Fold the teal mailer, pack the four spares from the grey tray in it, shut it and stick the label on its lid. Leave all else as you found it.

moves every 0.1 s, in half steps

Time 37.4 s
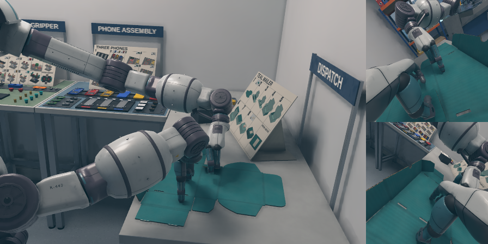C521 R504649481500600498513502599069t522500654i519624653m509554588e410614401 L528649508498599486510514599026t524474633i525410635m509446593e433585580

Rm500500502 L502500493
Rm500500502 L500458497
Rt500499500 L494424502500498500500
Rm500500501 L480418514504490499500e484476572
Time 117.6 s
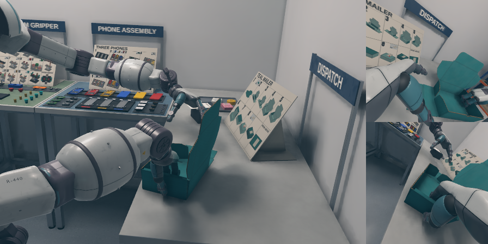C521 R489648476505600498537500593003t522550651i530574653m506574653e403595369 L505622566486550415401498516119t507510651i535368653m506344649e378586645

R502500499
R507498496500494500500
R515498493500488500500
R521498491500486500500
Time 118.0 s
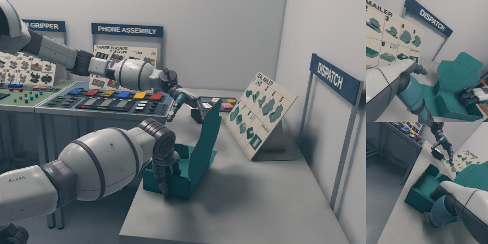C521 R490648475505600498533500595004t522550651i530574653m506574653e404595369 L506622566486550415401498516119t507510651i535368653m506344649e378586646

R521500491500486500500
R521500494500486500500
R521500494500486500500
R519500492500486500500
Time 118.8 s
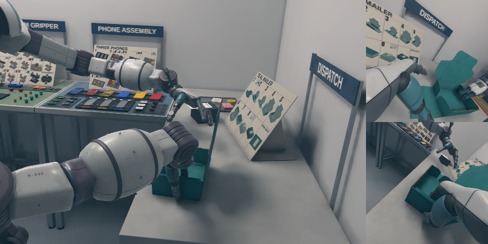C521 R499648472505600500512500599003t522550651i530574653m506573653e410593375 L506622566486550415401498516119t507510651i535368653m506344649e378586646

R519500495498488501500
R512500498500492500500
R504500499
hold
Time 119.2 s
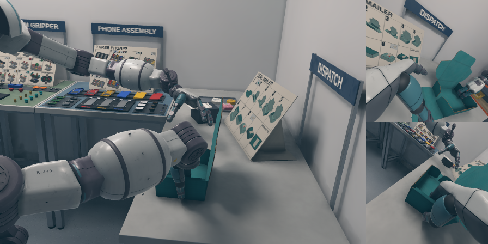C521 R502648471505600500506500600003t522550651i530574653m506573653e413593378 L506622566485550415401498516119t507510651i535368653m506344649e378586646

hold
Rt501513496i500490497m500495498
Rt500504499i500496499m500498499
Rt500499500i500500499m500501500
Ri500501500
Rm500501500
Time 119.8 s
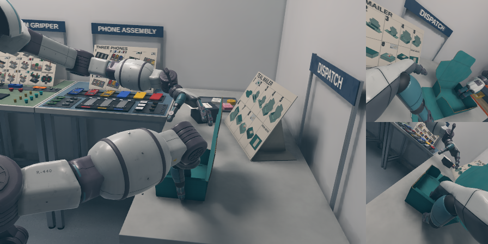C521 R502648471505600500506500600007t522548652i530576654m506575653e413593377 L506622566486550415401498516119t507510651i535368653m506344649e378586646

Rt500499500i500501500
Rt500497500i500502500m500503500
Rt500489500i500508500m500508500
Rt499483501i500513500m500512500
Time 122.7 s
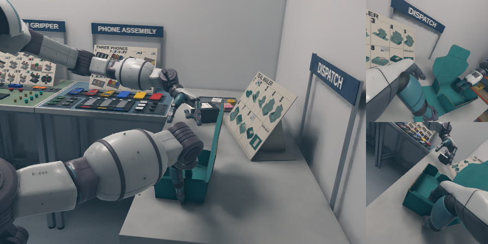C521 R502648471505600499515500599020t520541651i530581653m506582654e411593376 L504622561483560422403505525065t521500653i521384656m508446593e380585645

Rm500491497 L485494450525522480500t500490500i500506499
R499500496i500487496 L485498450525522480500t500489500i500504498
R499500496t504520494i499486496m500491497 L485496450524522478500t501490497i500505499e520486496
R499498496e499492493 L484496449522522480500t501490491i500507500
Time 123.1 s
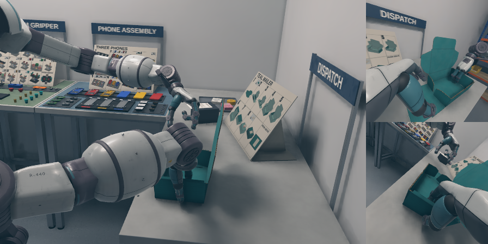C521 R501648470505600500515500599019t520541652i530581653m506581654e410593375 L501622552482574435409512540051t522488653i522389655m508446593e384583644

R499498496 L484496449523522481500t502489483i500509495
L483496447523522481500t502492484i501510490
R500500497 L483498447525522480500i502509485
L482496450525522480500t500496496i502508486
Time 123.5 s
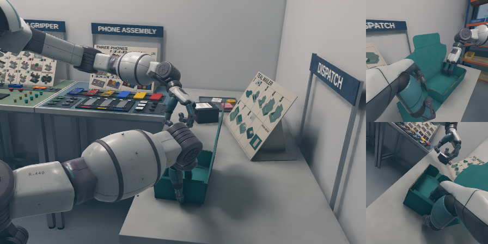C521 R501648469505600499515500599018t521542652i529581653m505581654e410592374 L497622541485587452419517557032t524477635i523404644m508446593e389581642

R500498500 L482496450525522480500i499499502
R497502500 L482498450523522481500t500492498i499503505m500500497
L482500450523522481500t500501500i501502495m500499500
L482500450525522480500t500501500i501502492m500500501e527488486
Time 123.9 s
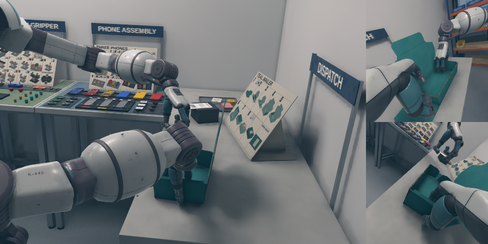C521 R501648469505600499515500599018t521542652i529581654m505581654e410592374 L494622531492595471432516572024t524471633i524408641m508446591e394580639

L481500448525522480500i501500494e529488484
L481500448522522480500t500498500i500501501e530492480
Rm501491497 L480502447523522481500t501493498i501507499m500500496
L481500448525522480500t500501500i500501499m500499500
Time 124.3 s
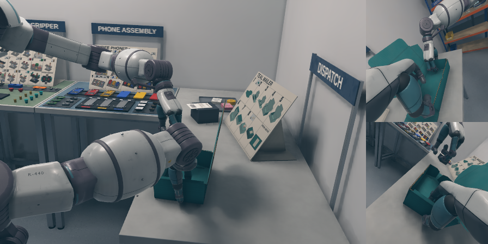C521 R501648469505600499515500599018t521542652i529581653m505580654e410592374 L490623521504599488448512584022t524471633i525411636m508446592e401578634

L483500447525522480500t501500500i500502498m500500501
L480504441523522481500t500504501i500498500
L481508433523520481500
L484514420522520482500
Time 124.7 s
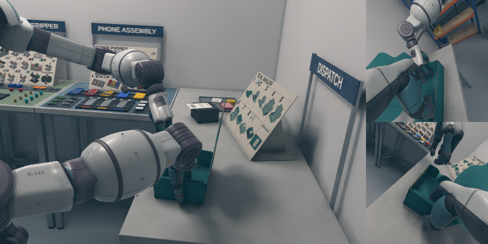C521 R501648469505600499515500599018t521542652i529581653m506580654e410592374 L486624507520598506465501594025t524473633i525411635m508446593e409578627

L486520410519516485500
L494522407510510490500e548516432
L500524408503504495500
L502526411
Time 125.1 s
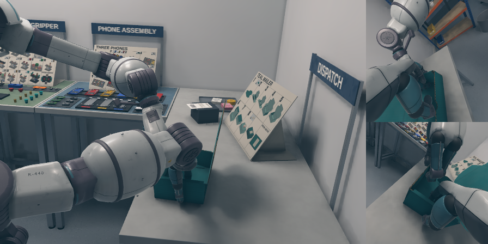C521 R501648469505600499515500599018t521542652i529581653m506580654e410592374 L485629487526596511471497596025t524473633i525410635m508446593e419582612

L502526426
L501514460
hold
hold
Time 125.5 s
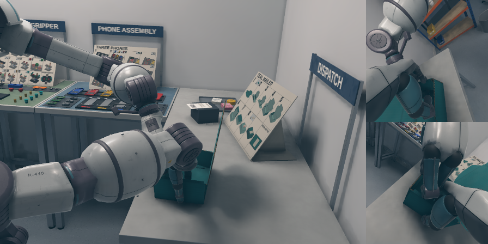C521 R501648469505600499515500599018t521542652i529581653m506580654e410592374 L486632480526596511470497595025t524473633i525410635m508446593e423586604

hold
hold
R498500504500508500500 L500502500506502498500
R498500510500514500500 L498502504512504496500
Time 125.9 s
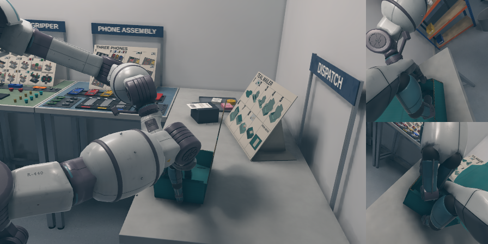C521 R501648470505600499519500598018t521542652i529580653m506580654e410592374 L486632480528595514471495596025t524473633i525410635m508446593e423585604

R497500505500510500500 L497500505515504496500
L498500507513502494500
hold
R500500497 L500502500503500500500
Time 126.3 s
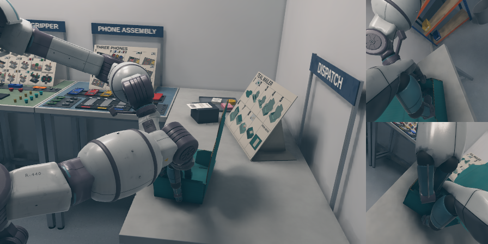C521 R501648470505600499521500598018t521542652i529580653m506580654e409593373 L485632482531593520473489595025t524473633i525410635m508446593e425584602

hold
L500500500
hold
R499500498t503519494m500491496
hold
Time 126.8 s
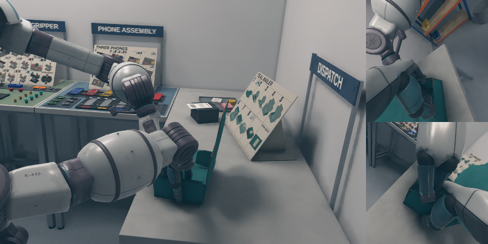C521 R501648470505600499521500598018t521542652i529580653m506580654e409592373 L485632482530593520473488595025t524473633i525410635m508446593e425584602

hold
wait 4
L498498501
hold
L500500500
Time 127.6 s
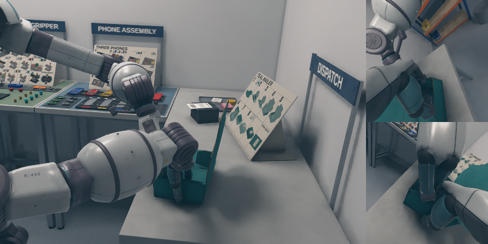C521 R501648469505600499521500598018t521542652i529580653m505580654e409592373 L485632482530593520473488595025t524473633i525410635m508446593e425583602

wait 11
Rt501510497i500493498m500495498
Rt500499500i500499500m500499500
Ri500501500m500501500
hold
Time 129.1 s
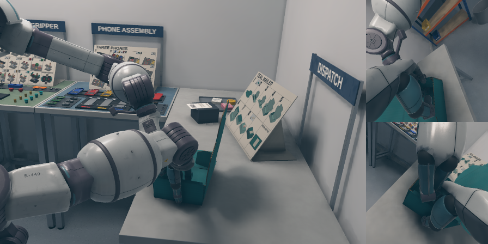C521 R501648469505600499521500598023t521538652i529582654m505581654e409592373 L485632482530593520473488595025t524473633i525410635m508446593e425584602

Rt500502500m500501500
hold
Rt500502499
Rt500503499
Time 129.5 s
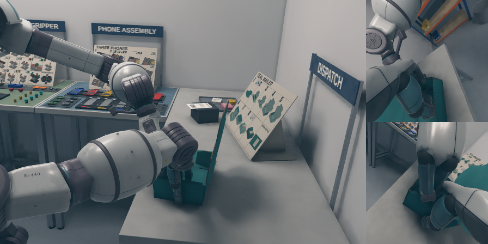C521 R501648469505600499521500598024t521538653i529583654m505582654e409592373 L485632482530593520473488595025t524473633i525410635m508446593e425584602

Rt501508498i501497499m501497499
Rt502518495i500491498m501494498
Rt503525492i500485496m501491497
Rt502521493
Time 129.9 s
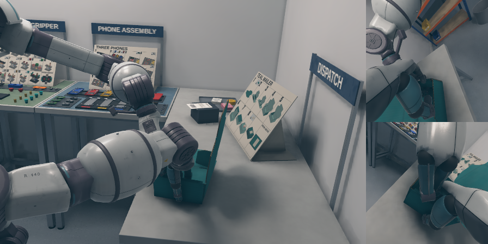C521 R501648469505600499521500598014t521545651i530580653m506579654e409592373 L485632482530593520473488595025t524473633i525410635m508446593e425584602

Ri500486496m500492497
hold
Rt502518493m500492497
Rt502519493i500487496
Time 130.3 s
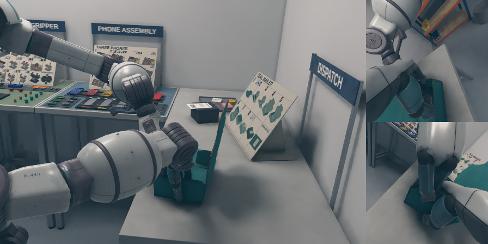C521 R501648469505600499521500598012t521546651i530579653m506578653e409593373 L485632482530593520473488595025t524473633i525410635m508446593e425584602

hold
hold
hold
Ri499487496m500493498
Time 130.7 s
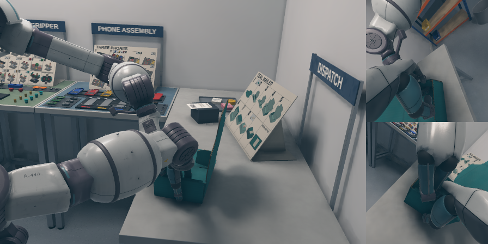C521 R501648469505600499521500598009t521547651i530577653m506577653e409593373 L485632482530593520473488595025t524473633i525410635m508446593e425584602

hold
hold
Rt503518493m500493497
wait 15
Rt501509497i500494498m500496498
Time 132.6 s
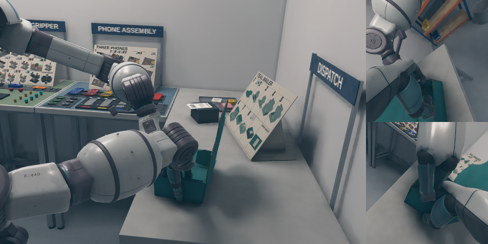C521 R501648469505600499521500598008t521547651i529576653m505576653e409593373 L485632482530593520473488595025t524473633i525410635m508446593e425584602

Rt500499500i500499500m500499500
Ri500501500m500501500
hold
Rt500502499m500501499
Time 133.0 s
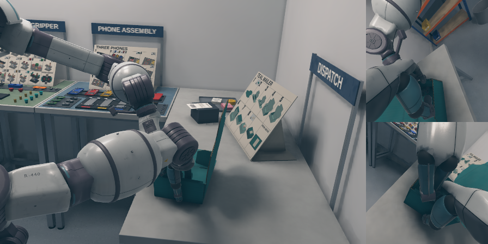C521 R501648469505600499521500598013t521544652i529578653m505578654e409592373 L485632482530593520473488595025t524473633i525410635m508446593e425584602

hold
Ri500499500
Rt501504500m501499500
Rt502513496i500492498m501495499
Rt503521493i500486496m501492498
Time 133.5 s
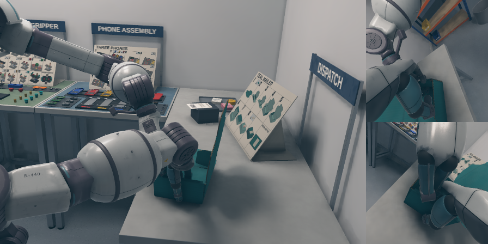C521 R501648469505600499521500598011t521546651i529578653m506578653e409592373 L485632482530593520473488595025t524473633i525410635m508446593e425584602

hold
Rt502517494i500489496m500494498
Ri500489496m500494498
Ri500488496
Rt502517493m500493498
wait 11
L501502507500504500500
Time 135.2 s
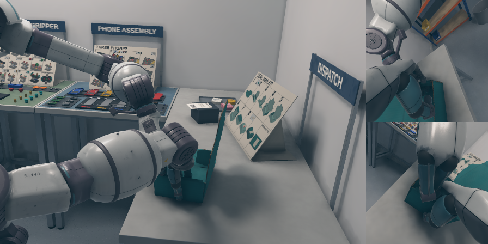C521 R501648469505600499521500598004t521550651i529574653m506574653e409592373 L485632482530593520473488595025t524473633i525410635m508446593e425584602

L501504514500508500500
L501504517500510500500
L501506514500508500500
L502512509500504500500
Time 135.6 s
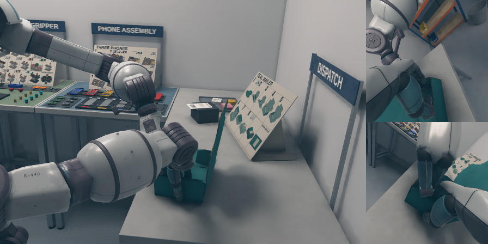C521 R501648469505600499521500598004t521550651i529574653m506574653e409592373 L485633485532593518478488597025t524473633i525410635m508446593e423583605

L500518503
L500520500
L500522500i500499500
L500530503
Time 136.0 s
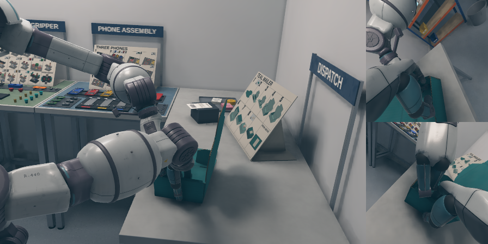C521 R500648469505600499521500598004t521550651i529574653m506574653e409593373 L486635485532593517479490597024t524473633i525412634m508446593e422584605

L498536504
L498536504i499496503
Li499496504
Li499496505
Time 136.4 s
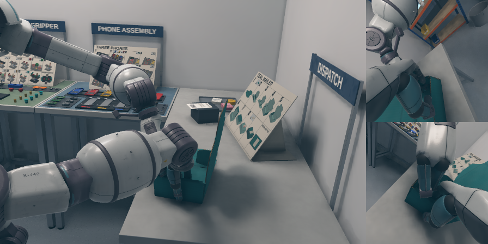C521 R500649469505600499521500598004t521550651i529574653m506574654e409593373 L486636485532593514478492597024t524473633i525412632m508446593e421585606

Ri500487496m500492497 Li499495505
Li499495506
Li499494506
hold
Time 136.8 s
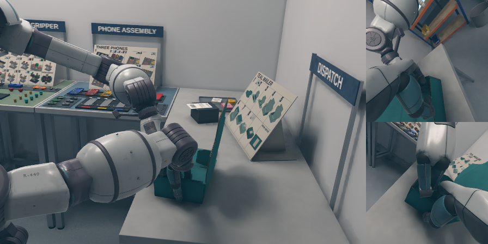C521 R500649469505600499521500598004t521550651i529574653m505574654e409593373 L486635485533594514479493597024t524473633i525412634m508446593e421585607

Rt502519493i500487495 Li499494505
Rt502514495i500490496m501494497 Li499493505
Rt501505498i500497499m500498499
Rt500500499i500501500m500501500
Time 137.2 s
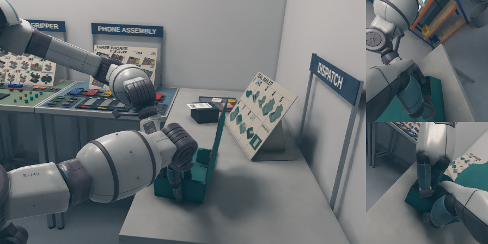C521 R500649469505600499521500598005t521548651i529574653m505574654e409593373 L486635485533594513479494597025t524473633i525411635m508446593e421586607

Rt500499500 Li499493505
R503496500i500501500m500501500 L500534503
Li499494505
hold
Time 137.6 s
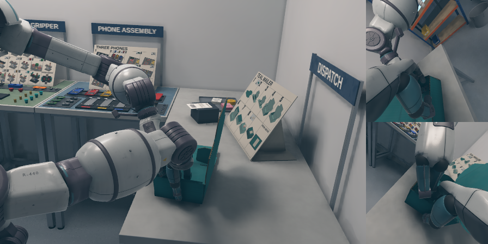C521 R500648470505600499521500598009t521546652i530576653m505575654e409593373 L485635484533594513479494598026t524473633i524409636m508446593e421586607

hold
Rt501502499
Rt501503499
R509504498 Li499495503
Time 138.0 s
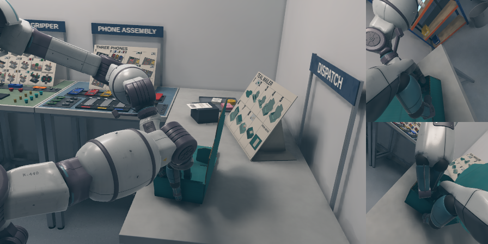C521 R500648469505600499521500598009t521546651i530576653m505575654e409592373 L485635484533594513479494598025t524473633i524410636m508446593e421586607

hold
Rt500503499
R506502501i500499500
hold
Rt499495501i500503501
Rt499494502m500497501
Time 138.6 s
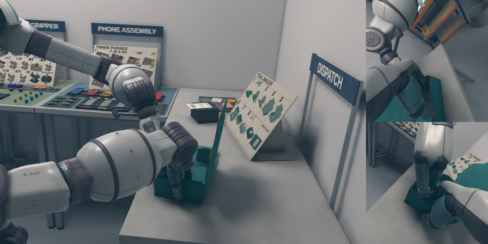C521 R501648469505600499521500598011t521545652i530577654m505575654e409593373 L485635484533594513479493598025t524473633i524409636m508446593e421586607

Rm500496501 Li499496502
Rt500497501m500495500
Rt501501500i500499500m500499499
Rt502512497i500493498m501497498
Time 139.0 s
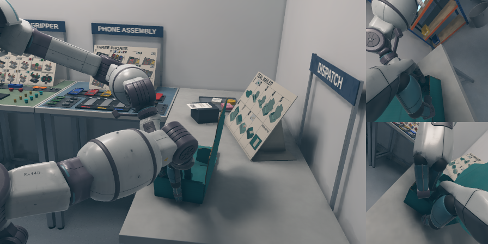C521 R501648470505600499521500598014t521541653i530579654m505572655e409592373 L485635485533594513479493598026t524473633i525409635m508446593e421586607

Rt502521493i500486496m501494497
Rt502523491i500485495m501492496 Li500497503
Ri500489496m500491496
Rt502520492i500489496m500490496
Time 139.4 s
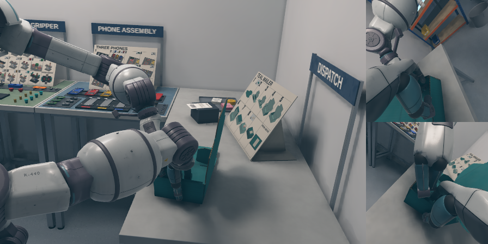C521 R501648469505600499521500598004t522548651i530572653m506572654e409593373 L486635485533594514479493598025t524473633i525410635m508446593e421586607

hold
hold
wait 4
Li500497504
hold
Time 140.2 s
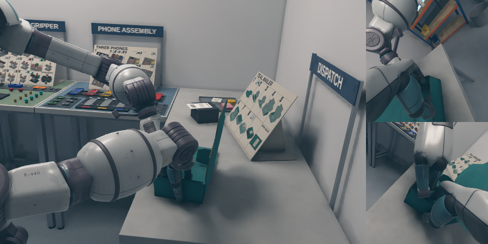C521 R501648469505600499521500598003t522548652i530572653m505572654e409593373 L486635485533593514479493597025t524473633i525410635m508446593e421585607

hold
hold
hold
hold
R502504499 Li499495503
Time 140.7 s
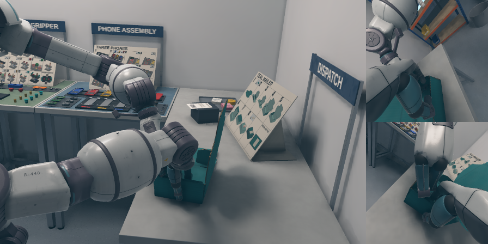C521 R501648470505600499521500598003t522548651i530572653m505572654e409593373 L486635485533593514479493597025t524473633i525411635m508446593e421585607

hold
hold
hold
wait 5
Li499495503
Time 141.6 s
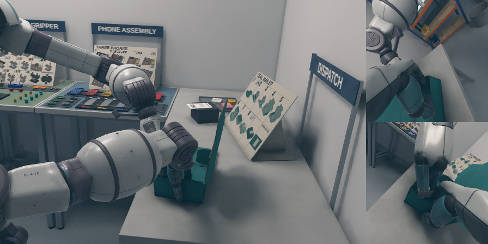C521 R501648469505600499521500598003t522548651i530572653m505572654e409593373 L486635485533593514479493597025t524473633i525410635m508446593e421585607

hold
hold
L500516503e512488490
L501498504
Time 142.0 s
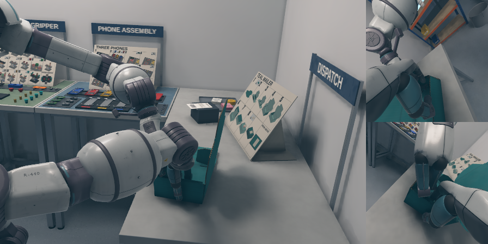C521 R501648469505600499521500598003t522548651i530572653m505572654e409593373 L485635485532594515479492597026t524473633i524408636m508446593e421585607

L504480507510502502500i500497503
L505462516
R502504499 L506454549i501502498
L506464577503500500500i500504497
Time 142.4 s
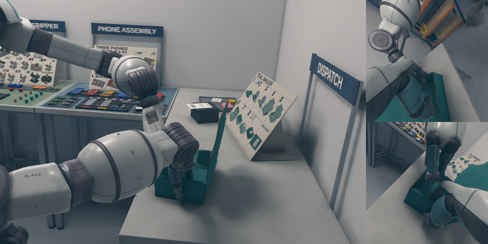C521 R501648469505600499521500598003t522548651i530572653m505572654e409592373 L487627492532593518480489597027t524473633i525407637m508446593e422579610

L505482560
L503496523i500502499
hold
hold
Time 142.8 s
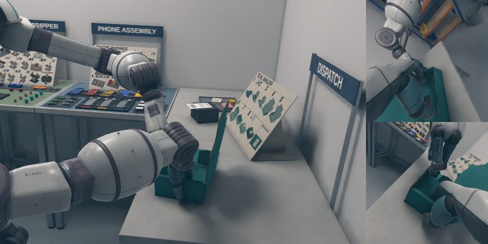C521 R501648469505600499521500598003t522548651i530572653m505571654e409592373 L487625498532593518480488597025t524473633i525410635m508446593e419577616

hold
L498502501
L498504504
hold
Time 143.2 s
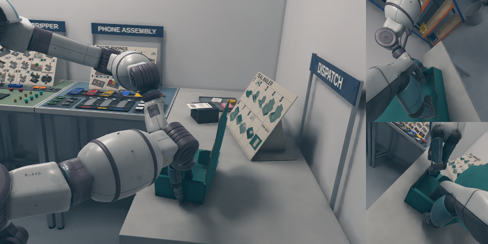C521 R501648469505600499521500598003t522548651i530572653m505571654e409592373 L487625498532593518480488597025t524473633i525410635m508446593e419577615

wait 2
Rt501510497i499494498m501495498
Rt500499500i500499500m500499500
Ri500501500m500501500
hold
Rt500500499i500501500m500501500
